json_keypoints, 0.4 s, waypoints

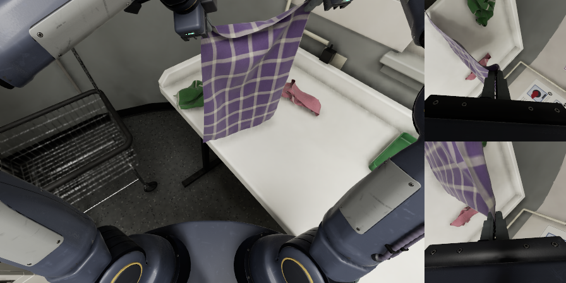R 606 -243 457, 61 11 -79, 76 19 62, 2. L 502 14 457, 64 -26 -72, 75 6 66, 2. Base. Head 0 56. Camera 43 0 681, 56 0 -83, 0 -100 0
{"right": {"points": [532.9, -256.6, 551.1, 597.3, -245.3, 449.8, 614.1, -241.0, 463.3]}, "left": {"points": [425.1, 45.7, 543.1, 510.7, 14.6, 464.2, 494.1, 13.4, 449.8]}, "base": [0.0, 0.0, 0.000], "head": [0.001, 0.979]}

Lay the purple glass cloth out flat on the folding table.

{"right": {"points": [568.7, -288.5, 541.5, 638.7, -267.0, 445.9, 652.7, -262.3, 459.3]}, "left": {"points": [428.1, -2.2, 536.6, 520.4, -15.9, 460.5, 506.4, -16.9, 446.3]}, "base": [-0.1, -0.1, 0.000], "head": [-0.014, 0.972]}
